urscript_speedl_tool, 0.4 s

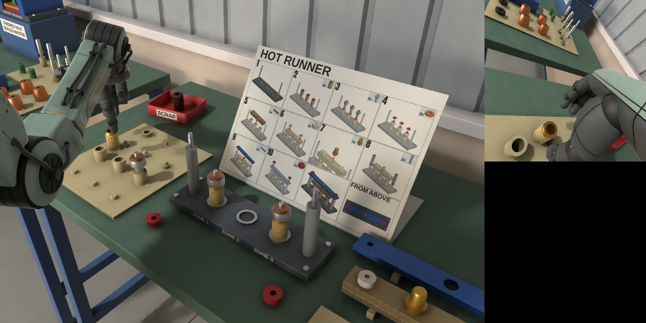R -322 505 946, 1 100 2, -31 -2 95, 65, tips 20 14 148, 31 99 150, 8 99 150, -13 49 80. Base. Camera 597, 0 56 83, 100 1 0

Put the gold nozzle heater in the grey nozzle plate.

speedl(in_tool([0.019, -0.011, 0.022, 0.03, 0.01, -0.10]), a=5)
rq_move(110)
set_thumb([0.000, 0.000, 0.000])
set_index([0.000, 0.000, 0.000])
set_middle([0.000, 0.000, 0.000])
set_ring([0.000, 0.000, 0.000])
set_base([0.000, 0.000, 0.000])
